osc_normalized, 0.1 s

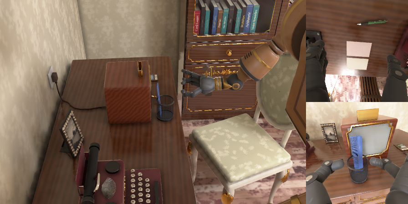R 382 -626 169, 98 -14 -16, -14 -99 0, 49, tips 0 -34 129, 23 102 129, 0 32 131, -23 101 131. L 699 237 215, 0 0 -100, 0 -100 0, 126, tips 0 76 145, 23 -74 147, 0 -74 147, -23 -74 147. Camera 556 582 1011, -3 -80 -60, -100 5 -2

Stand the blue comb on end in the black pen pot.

done
